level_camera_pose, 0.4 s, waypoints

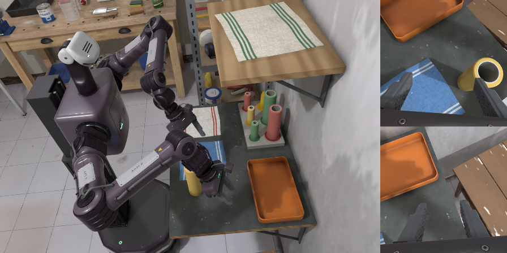R 28 899 524, 48 87 -12, -24 0 -97, 45. L -86 892 762, 46 82 -35, -61 0 -80, 85. Base. Camera 1114, -9 72 68, 99 12 0
R507725381548587488476500403045 L479723441546582465439500420085 B500500500

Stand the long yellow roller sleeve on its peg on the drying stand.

L475723417544581461434500425085
